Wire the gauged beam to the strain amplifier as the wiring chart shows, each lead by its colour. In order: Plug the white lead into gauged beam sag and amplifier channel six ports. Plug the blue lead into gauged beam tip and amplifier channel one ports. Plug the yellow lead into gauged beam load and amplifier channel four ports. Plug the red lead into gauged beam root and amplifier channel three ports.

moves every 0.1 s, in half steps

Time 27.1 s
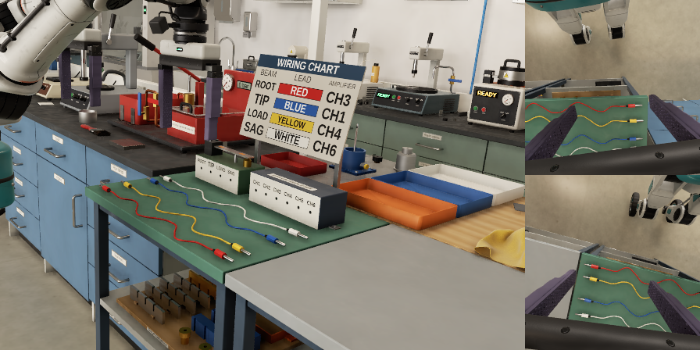C515 R465552518500600500426500568128e445483446 L390550585500600500427500568128e329502625

hold
B500500497
B500500488
B500500477
R501500498 L501500498 B500500465
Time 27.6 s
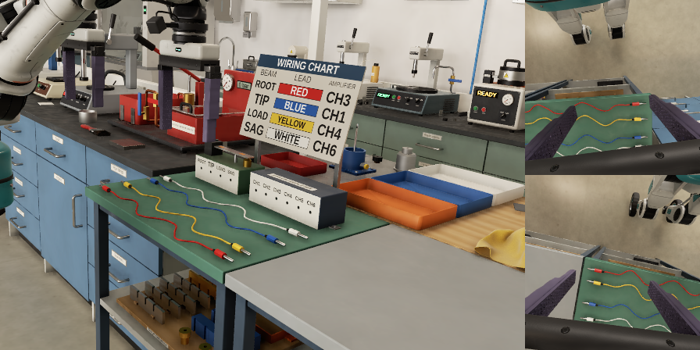C515 R465552512500600500430500571128e443483442 L393550583500600500430500572128e333502625

B500500455
R500500497 L501500498 B500500446
B500500438
B500500432
R501500498 B500500428
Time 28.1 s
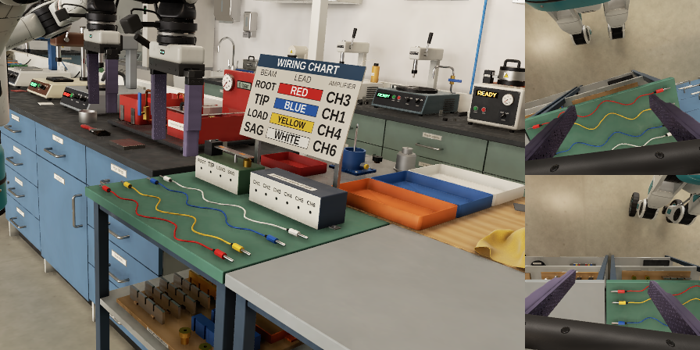C515 R463552482500600500448500585128e426483420 L409550568500600500448500586128e359502624

B500500425
B500500423
L501500498 B500500424
B500500427
L500500500 B500500432
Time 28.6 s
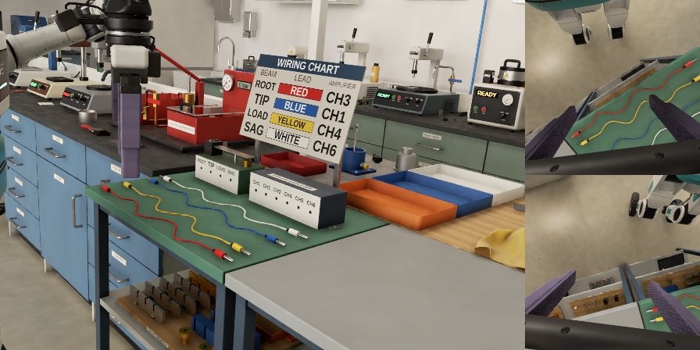C515 R451552448500600500475500597128e398484399 L424550545500600500475500597128e391502613

B500500438
L499500502 B500500445
B500500453
B500500464
R500500503 B500500475
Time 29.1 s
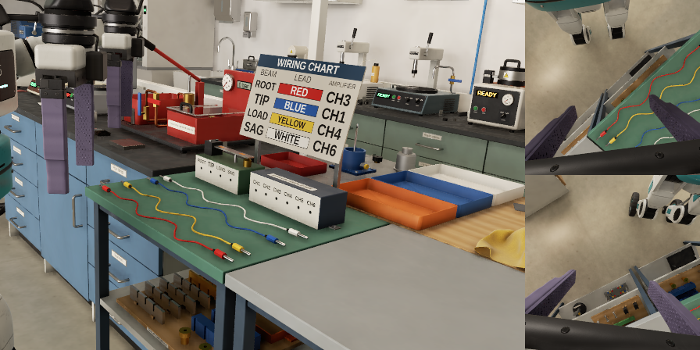C515 R438552428500600500492500600128e375484389 L429550529500600500493500600128e411502600

L500500503 B500500486
R500500503 B503500496
B514500500
B529500501
B543500500
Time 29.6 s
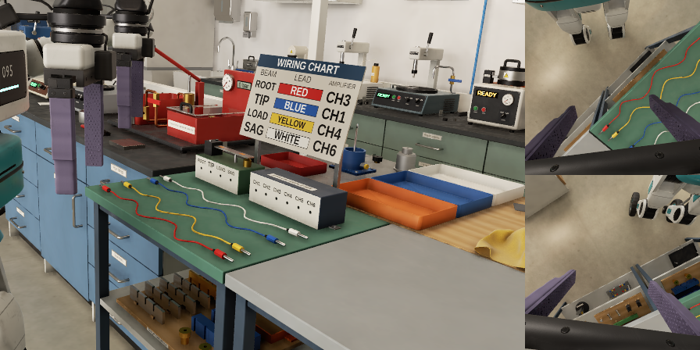C515 R445551428501600500494500600128e378483389 L437550528501600500494500600128e419502599

B551500500
B554500500
B552500500
B544500500
B531500500
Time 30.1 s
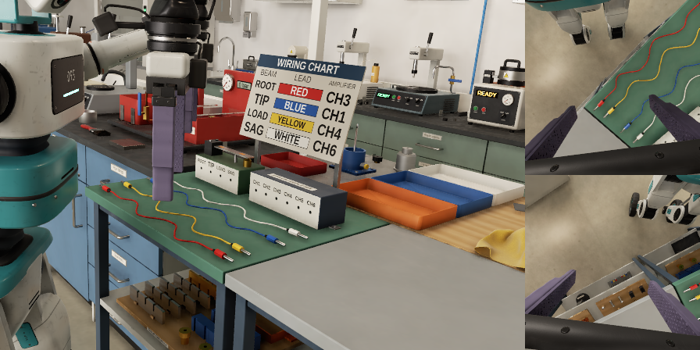C515 R473552429500600500494500600128e406483390 L466550530500600500494500600128e447502601

B516500500
B503500503
B498500513
B498500525
R503500502 L502500504 B500500538
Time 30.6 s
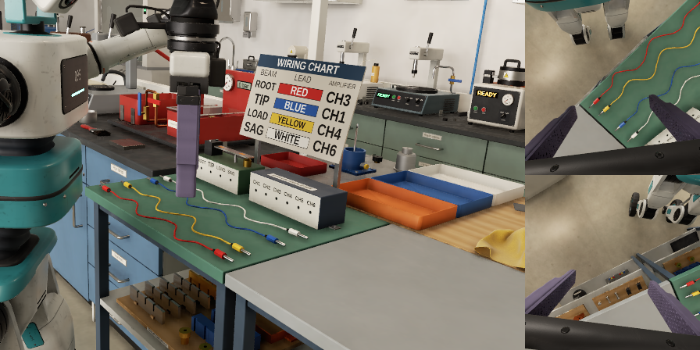C515 R478552435500600500488500599128e414483392 L465550535500600500489500599128e447502604

B501500548
R502500504 B501500557
B501500565
B500500571
B500500574
